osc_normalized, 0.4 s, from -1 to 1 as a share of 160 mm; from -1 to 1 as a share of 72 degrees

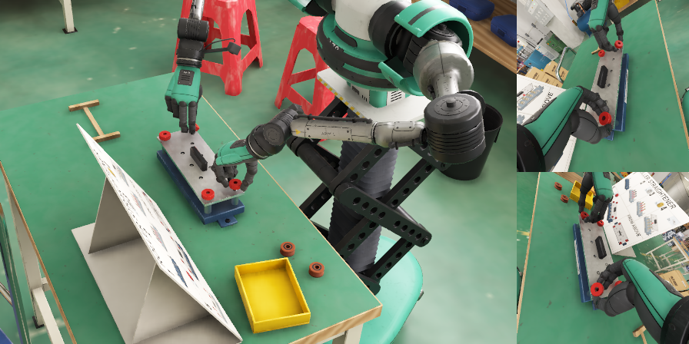R 432 -121 81, 0 0 -100, 60 80 0, 22, tips 15 27 124, 24 67 125, 6 63 125, -10 43 56, -22 42 51. L 432 119 80, 0 0 -100, -55 84 0, 23, tips 14 -28 124, 24 -66 126, 5 -67 126, -10 -42 56, -22 -42 51. Base. Camera 997 1160 1053, -40 -67 -62, -88 48 5

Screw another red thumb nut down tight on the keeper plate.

[0.069, 0.235, -0.022, 0.000, 0.001, 0.018, 0.25, -0.001, -0.036, 0.000, 0.001, 0.030, 0.000, 0.000, 0.060, 0.000, 0.002, -0.013, 0.048, 0.003, -0.011, 0.039, 0.207, -0.149, -0.010, 0.000, 0.000, 0.020, 0.20, 0.004, 0.058, 0.003, 0.001, -0.045, 0.002, 0.006, -0.030, 0.000, 0.001, 0.015, 0.049, 0.005, 0.015, 0.034, 0.000, 0.000, 0.000]
